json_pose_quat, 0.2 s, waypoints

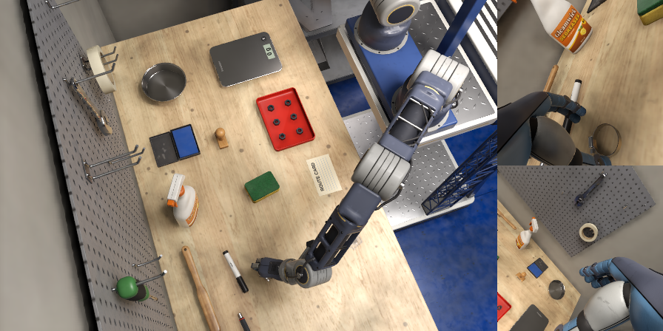R 450 -105 686, 0 0 -100, 100 0 0, 81, tips 13 -10 103, 18 89 104, 3 90 105, -11 90 102. L 742 402 47, 0 0 -100, -85 53 0, 57, tips 12 -4 105, 20 -74 105, 6 -74 105, -8 -34 55. Camera 850 623 1503, -10 -35 -93, -95 32 -2
{"right": {"position": [0.450, -0.105, 0.686], "rotation": [0.001, -0.707, -0.707, 0.000], "gripper": 0.081, "thumb": [0.013, -0.010, 0.103], "index": [0.018, 0.089, 0.104], "middle": [0.003, 0.090, 0.105], "ring": [-0.011, 0.090, 0.102]}, "left": {"position": [0.742, 0.402, 0.047], "rotation": [0.000, -0.482, 0.876, -0.001], "gripper": 0.057, "thumb": [0.012, -0.004, 0.105], "index": [0.020, -0.074, 0.105], "middle": [0.006, -0.074, 0.105], "ring": [-0.008, -0.034, 0.055]}}

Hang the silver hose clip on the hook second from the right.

{"left": {"position": [0.742, 0.402, 0.038], "rotation": [0.000, -0.471, 0.882, 0.000], "thumb": [0.012, -0.005, 0.105], "middle": [0.006, -0.073, 0.105]}}
